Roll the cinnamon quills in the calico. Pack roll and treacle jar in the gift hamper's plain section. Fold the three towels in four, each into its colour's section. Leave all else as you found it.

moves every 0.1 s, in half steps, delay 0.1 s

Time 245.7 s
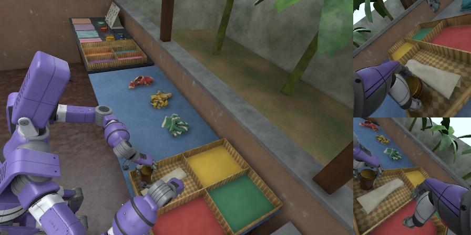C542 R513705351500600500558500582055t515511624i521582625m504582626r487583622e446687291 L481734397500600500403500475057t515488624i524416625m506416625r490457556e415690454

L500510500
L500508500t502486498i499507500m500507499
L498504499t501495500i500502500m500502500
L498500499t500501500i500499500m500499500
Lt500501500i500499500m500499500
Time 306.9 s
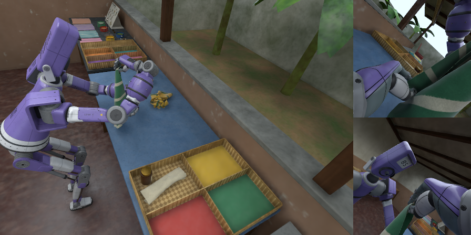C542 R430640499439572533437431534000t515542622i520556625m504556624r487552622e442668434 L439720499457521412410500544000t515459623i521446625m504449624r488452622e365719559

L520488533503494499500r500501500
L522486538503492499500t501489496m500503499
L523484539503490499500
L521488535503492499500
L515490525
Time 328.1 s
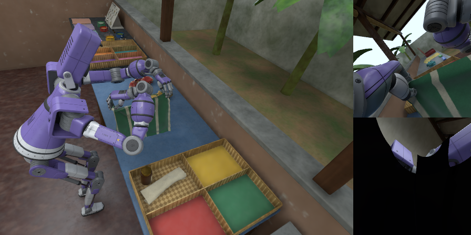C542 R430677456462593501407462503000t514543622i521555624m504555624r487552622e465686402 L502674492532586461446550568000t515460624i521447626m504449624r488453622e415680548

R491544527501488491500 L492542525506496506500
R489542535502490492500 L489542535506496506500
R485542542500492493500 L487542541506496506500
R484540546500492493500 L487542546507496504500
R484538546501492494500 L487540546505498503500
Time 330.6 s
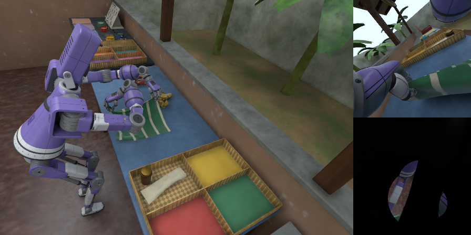C542 R411721505483598495405482476000t514543622i521555624m504555624r487552622e460694449 L483717541519596482430526567000t515460624i521447626m504450624r488453622e388696569

hold
hold
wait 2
R503502495501498498500 L505502496502498504500
R506506490503496495500 L509504489503498506500
R509510480503494490500 L515508479505500512500
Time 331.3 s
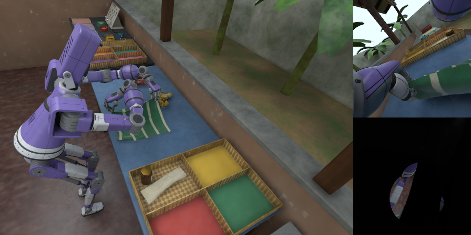C542 R411721504484599496405484475000t514543622i521555624m504555624r487552622e460694449 L483718540517597483429524567000t515460624i521447626m504450624r488453622e389695569

R512512475504492489500 L521512473505500515500
R515514470504488486500 L525514466507500516500
R518516464504488486500 L527516462510498515500
R518518462504488486500 L527516458511498513500
R518520462504488489500 L527518458512500512500
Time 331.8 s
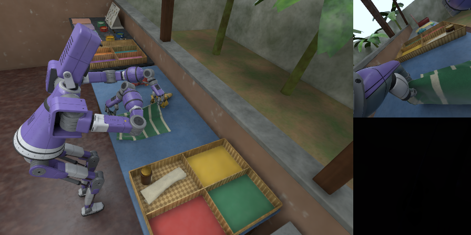C542 R415725497496600499406496466000t514543622i521555624m504555624r487552622e462694444 L489721532504599489427511567000t515460624i521447626m504450624r488453622e398692563

R518522464504488493500 L526518460511500509500
R518520464506490497500 L522520462511498504500
R519522463508490498500 L524524459512498500500
R523522460512490500500e507504444 L526526455512498500500
R524524459513488501500 L526528455512498500500
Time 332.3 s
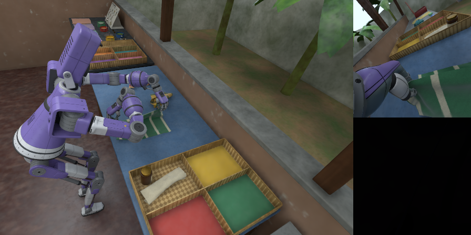C542 R421730487501600505410503456000t514543622i521555624m504555624r487552622e464696433 L495727522499600499426500567000t515460624i521448626m504450624r488453622e407690554

R523526460512488503500 L525530457513500498500t502487496
R521526464512490503500 L523532460513500498500
R522526466512490503500 L522532462513500498500m501503499
R518528469512490500500 L520534465512500500500
R517534471512490500500 L520540465512498500500
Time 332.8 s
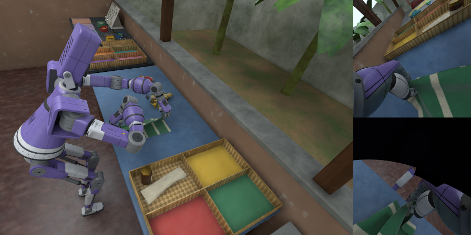C542 R427737478498598517415507448000t514543622i521555624m504555624r487552622e464698418 L502735511500599511426493566000t515460624i521447626m504449625r488453622e414691544

R515538470512490500500 L520544465514498499500m500504498
R515538470513490498500 L519546467514500499500e520498454
R513536473511490497500 L517544471512500500500e521492457
R513534478510492499500 L515538474512500500500e517492459
R509526484507494500500 L511526481510500499500e512494468
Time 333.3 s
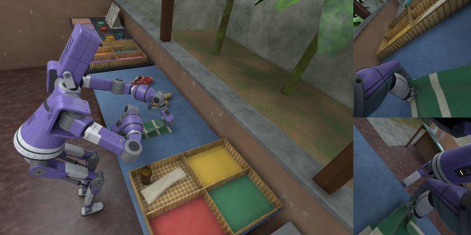C542 R431747470497596528420514442000t514544622i521555624m504555624r487552622e461701405 L506747503499598522425485564000t515460624i521447626m504449625r488453622e420691532

R506516490505496499500 L507518488e509494477
R501508494 L503510495e504496489
Le502500497
hold
hold
hold
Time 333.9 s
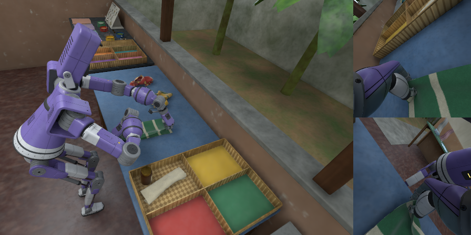C542 R432750469497595531421516440000t514544622i521555624m504555624r487552622e459701400 L508750501499597525425483564000t515459624i521447626m504449625r488453622e421690527

hold
R500500500497500501500t502506498i500495499 L503500499
R498500499495498501500t502505499i500496499m501500500 L504500498498498496500t501491497i500507497m500502499r499498500
R498502496491498504500t502501500i500498500r500502500 L505500496495496493500t500500499i500499499m500495500r500493500e496498519
R496502495488498505500t501495501i500502500m500503501r500505500 L506502497494494490500t500502500i500498499r500493500
R494500494485496505500t501489502i500507501m500506501r500507499 L507500495493492489500t500509501i500491500m500489501r500490500
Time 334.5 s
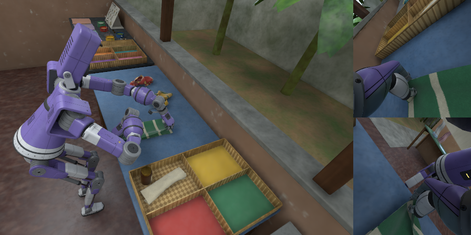C542 R431750468494597525422511439000t515541623i521555625m504557624r487554622e460702403 L509750500503597523423488562000t515460624i521446625m504446624r488448622e421690529

R492500493484496504500t500492502i500505501m500503501r500506500 L507500495493492489500t500506501i500495500m500495501r500494500
R492502493485496503500t500490501i500508500m500506500r500509500 L509502493493492489500t500509500i500492500m500493500r500492500
R493502491486498504500t500497500i500503500m500502500r500504500 L510502492493494489500t500502500i500498500m500499500r500496500
R493500489489498503500t500495500i500505500m500505500r500506500 L510502492493494491500t500505500i500495500m500494500r500493500
R490500485491498504500t500499500i500502500m500502500r500502500 L512502491495496493500t500502500i500498500m500497500r500496500
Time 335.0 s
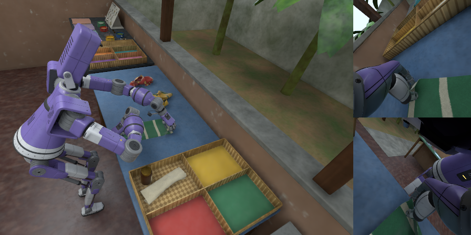C542 R429751465490599513423501436017t515531624i521563625m504563625r487563621e461703407 L511751498511598517418499558016t515469624i521438625m504438625r488438622e419692532

R488502481492498502500t500496500i500503500m500503500r500503500e504492498 L513502489497496494500t500504500i500496500m500496500r500495500
R487502479494498503500t500498500e504486493 L514502487497496494500t500502500i500498500r500498500
R485500478494498503500t500497500i500502500m500502500r500502500 L513500486497498494500t500503500i500497500m500497500r500497500
R486500476494498503500t500498500i500502500m500502500r500502500 L514500487499498495500
R487500474495498501500t500498500m500502500r500502500 L513500489499498495500t500502500i500498500m500498500r500498500
